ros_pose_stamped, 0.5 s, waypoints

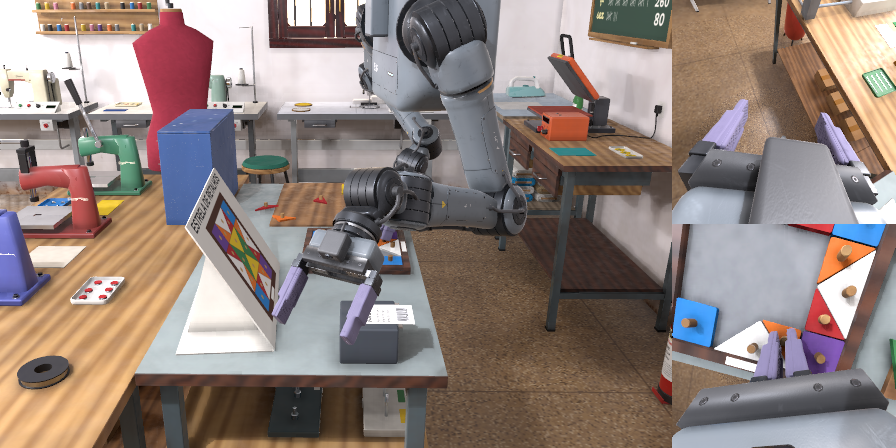R 11 -276 881, 36 7 -93, 24 -97 2, 11. L 306 563 1096, 49 59 -64, 77 -64 0, 94. Base. Camera 388 1268 1489, -14 -93 -34, -99 16 0
right_pose: {position: {x: 0.0111, y: -0.2761, z: 0.8807}, orientation: {x: -0.975, y: -0.122, z: -0.184, w: 0.012}}
right_gripper: {position: 0.0109}
left_pose: {position: {x: 0.3061, y: 0.5632, z: 1.0957}, orientation: {x: -0.821, y: -0.384, z: -0.383, w: 0.178}}
left_gripper: {position: 0.0940}
base: {forward: 0.0000, left: 0.0000, turn_left: 0.000}

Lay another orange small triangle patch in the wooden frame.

right_pose: {position: {x: 0.0090, y: -0.2766, z: 0.8797}, orientation: {x: -0.975, y: -0.122, z: -0.184, w: 0.012}}
right_gripper: {position: 0.0299}
left_pose: {position: {x: 0.3058, y: 0.5633, z: 1.0957}, orientation: {x: -0.821, y: -0.384, z: -0.383, w: 0.178}}
base: {forward: 0.0001, left: 0.0000, turn_left: 0.000}
